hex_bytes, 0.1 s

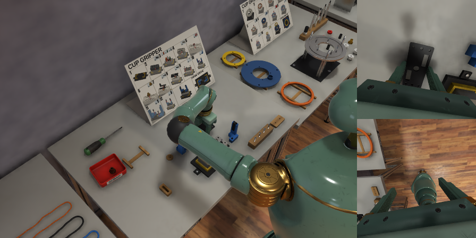R 756 952 880, 0 100 0, 82 0 -57, 110. L 102 1172 934, 0 100 0, 71 0 -71, 53. Base. Camera 1184, 0 76 65, 100 0 0

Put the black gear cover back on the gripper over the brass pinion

8008008008008008000007FD8047DA8008008009C1800800800
